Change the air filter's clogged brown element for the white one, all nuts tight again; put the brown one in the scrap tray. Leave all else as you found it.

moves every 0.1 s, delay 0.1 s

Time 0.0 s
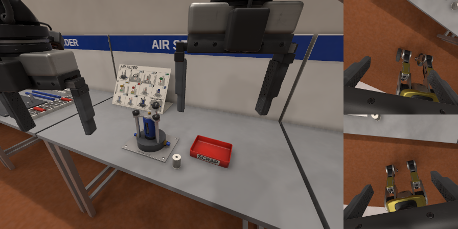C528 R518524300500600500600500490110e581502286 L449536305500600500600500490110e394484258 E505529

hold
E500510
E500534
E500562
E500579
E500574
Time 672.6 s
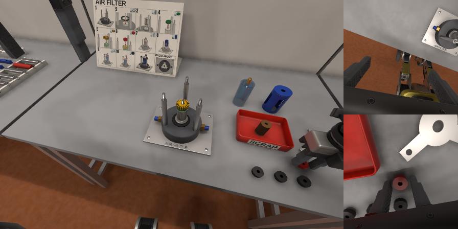C551 R596605289500600500597500478035e630531229 L449532307500600500600500491110e395478259 E505550

R501502500
hold
R500501500
hold
hold
hold
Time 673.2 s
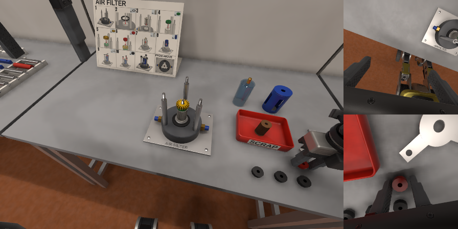C551 R596606289500600500597500477035e630531229 L449532307500600500600500491110e395478259 E505550

R500500500500500500480
hold
hold
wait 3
R500496500
R500491500
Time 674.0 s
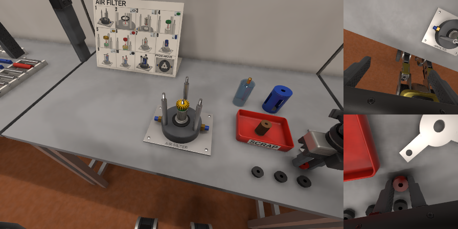C551 R596606289500600500597500477027e630531229 L449532307500600500600500491110e395478259 E505550

R500488500
R500486499
R501482500
R500478501
R500472501
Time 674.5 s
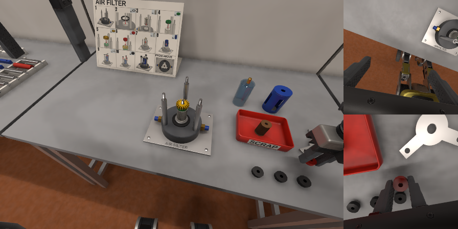C551 R596599289500600500597500478027e630530227 L449532307500600500600500491110e395478259 E505550

R499466500
R499461499
R499459500
R495457502
R490456505
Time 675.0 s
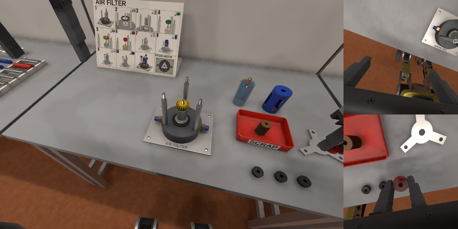C551 R596578289500600501597500477027e630528226 L449532307500600500600500491110e395478259 E505550

R483457507
R477460510e497490532 Le500501500
R471466514
R466471517
R460481517
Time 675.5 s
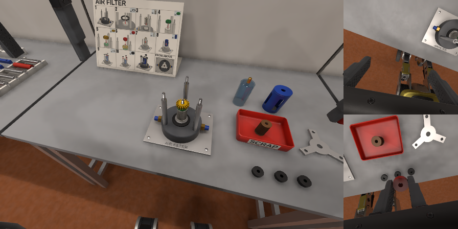C551 R584556295500600500597500477027e629524240 L449531307500600500600500491110e395478259 E505550

R456488517
R454495517
R454498518
R455500518e475489539
R455500517
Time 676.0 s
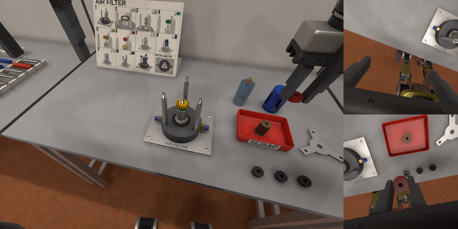C551 R560552304500600500597500477027e620518265 L449531307500600500600500491110e395478259 E505550

R455499517
R454499517
R454500517
R455501517
R455502517e462493524
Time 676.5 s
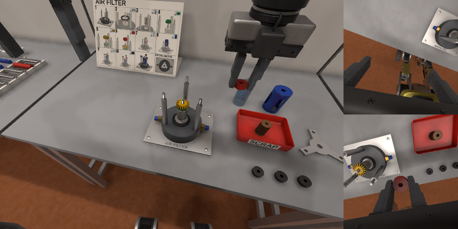C551 R535551313500600500597499477027e602514284 L449531307500600500600500491110e395478259 E505550

R456502518
R456502517
R459504516
R469513512
R480523507
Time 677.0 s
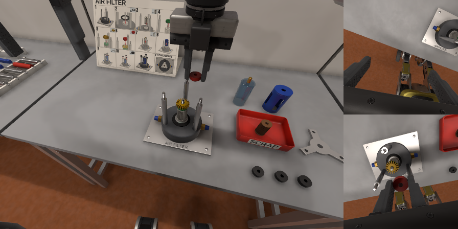C551 R514552321500600500597500477027e580511296 L449531307500600500600500491110e395478259 E505550

R490527503
R497526501
R500522500
R501517500
R501512500
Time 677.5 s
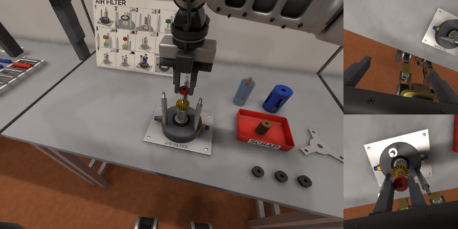C551 R509566323500600500597500477027e576517298 L449531307500600500600500491110e395478259 E505550

R500508499
R499507499
R499507500
hold
R500501500
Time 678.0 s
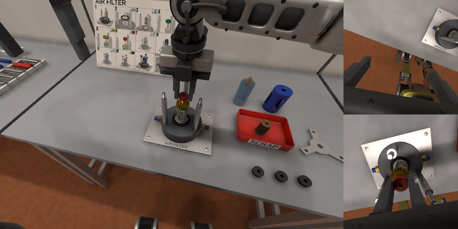C551 R508571323500600500597500477027e576520299 L449531307500600500600500491110e395478259 E505550

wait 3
R500501500
hold
R499502500
R499502500
R500503500
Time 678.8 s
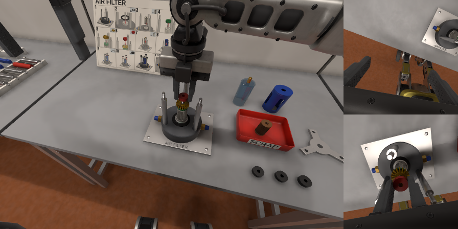C551 R508571323500600500597500478027e576520299 L449531307500600500600500491110e395478259 E505550

R500503499
hold
R500502500
R500502500
R500502500
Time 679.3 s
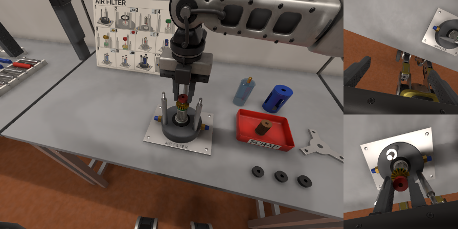C551 R508572323500600500597500478027e576521299 L449531307500600500600500491110e395478259 E505550

R500502500
R500503500
R500503499
R500502499
R500500500
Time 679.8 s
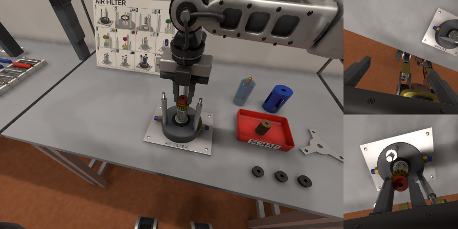C551 R508573323500600500597500477027e576521299 L449531307500600500600500491110e395478259 E505550

R500500499
hold
hold
hold
hold
R500500499500500500506
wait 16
R501500499499502500500
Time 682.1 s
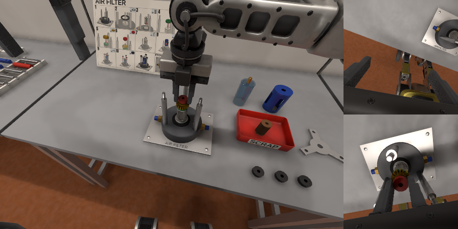C551 R508573323500600501597500477027e576521299 L449531307500600500600500491110e395478259 E505550

R501500499499508500500
R501500499500513500500
R500500499500515500500
R500500499500516500500
R501500499500516500500
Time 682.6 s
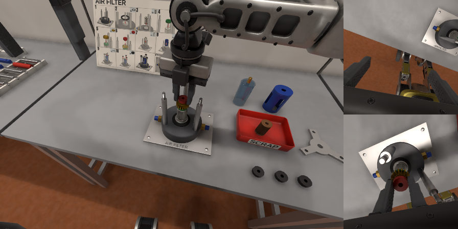C551 R508573323500600500593500462027e576521299 L449531307500600500600500491110e395478259 E505550

R501500499499516500500
R501500499499516500500
R500500499500516500500
R500500499500516500500
R501500499500516500500
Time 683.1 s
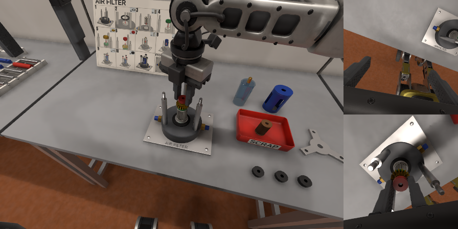C551 R508573323500600500576500435027e576521299 L449531307500600500600500491110e395478259 E505550

R501500499500516500500
R501500499500516500500
R500500499500516500500
R500500499500516500500
R500500499500516500500
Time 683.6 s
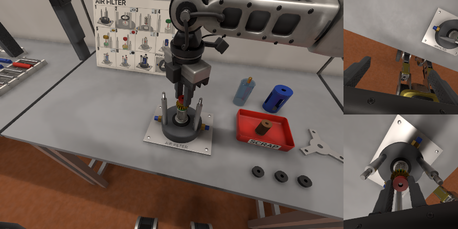C551 R508573323500600500554500416027e576521299 L449531307500600500600500491110e395478259 E505550

R500500499500516500500
R500500499500516500500
R500500499500514500500
hold
hold
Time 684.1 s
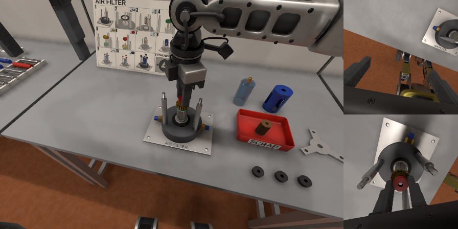C551 R508573323500600500530500405027e576520299 L449531307500600500600500491110e395478259 E505550

R500500499500501500500
R500500499500512500500
R500500499500527500500
R500500499500536500500
R500500499500538500500
